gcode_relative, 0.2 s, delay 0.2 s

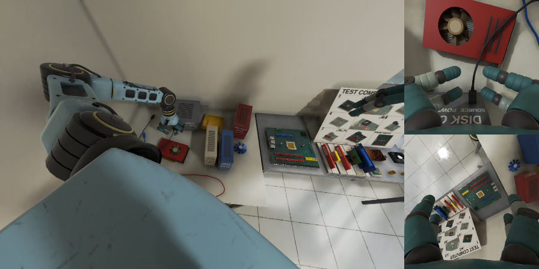R 554 -173 426, 0 0 -100, 0 100 0, 112, tips 19 -66 131, 19 66 131, -19 66 131, -19 -66 131. L 303 425 63, -21 -14 -97, -56 83 0, 28, tips 19 22 110, 19 -22 109, -19 -21 109, -19 22 109. Base. Head 40 58. Camera 107 46 689, 40 34 -85, 64 -77 0

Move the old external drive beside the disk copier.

T2 G91 G1 X19.1 Y-46.2 Z25.5 A2.1 B-2.8 C0.5 S31.0
T2 M100 (thumb) 0.0 1.5 0.1
T2 M100 (index) 0.0 -1.6 0.1
T2 M100 (ring) 0.0 1.3 0.1
